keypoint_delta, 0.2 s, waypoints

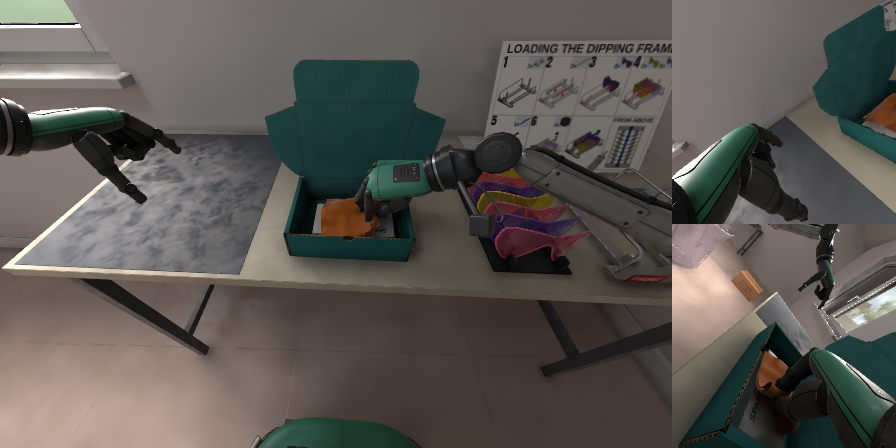R 63 328 324, -23 93 29, -97 -25 4, 0, tips 16 35 126, 25 49 125, 6 50 126, -10 43 56, -22 42 50. L -297 222 323, 27 94 19, -25 26 -93, 61, tips 15 5 125, 15 -98 126, 7 -43 74, -10 -40 66, -21 -39 59. Base. Head 3 34. Camera 392, -1 74 67, 100 1 0

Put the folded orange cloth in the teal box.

R500504499502501500502501500t500517495i497494497m500493496r500500500l500500500 L500500500501498504499501496t500500500i500500500m500499500r500500499l500500500 B500500500 E501500
